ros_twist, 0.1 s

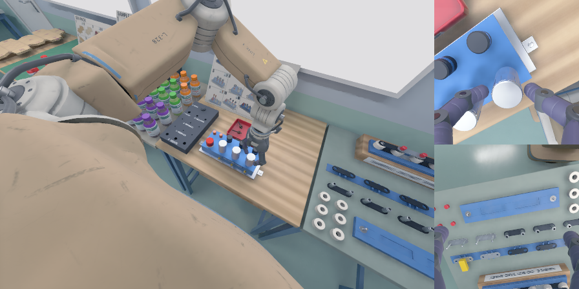R 452 -433 275, 0 0 -100, 0 100 0, 126, tips 0 -74 146, 0 74 147. L 370 163 66, 0 0 -100, -30 -95 0, 39, tips 0 28 146, 0 -28 146. Base. Head 44 55. Camera 69 49 576, 41 40 -82, 70 -72 0

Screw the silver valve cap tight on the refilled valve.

right_twist: {linear: {x: 0.000, y: 0.000, z: 0.000}, angular: {x: 0.00, y: 0.00, z: 0.00}}
right_gripper: {position: 0.126}
right_thumb: {thumb_x: 0.000, thumb_y: 0.000, thumb_z: 0.000}
right_index: {index_x: 0.000, index_y: 0.000, index_z: 0.000}
left_twist: {linear: {x: -0.007, y: 0.005, z: 0.000}, angular: {x: 0.00, y: -0.01, z: 1.90}}
left_gripper: {position: 0.039}
left_thumb: {thumb_x: 0.000, thumb_y: 0.000, thumb_z: 0.000}
left_index: {index_x: 0.000, index_y: 0.000, index_z: 0.000}
cmd_vel: {linear: {x: 0.000, y: 0.000}, angular: {z: 0.00}}
head: {pan: 0.00, tilt: 0.00}
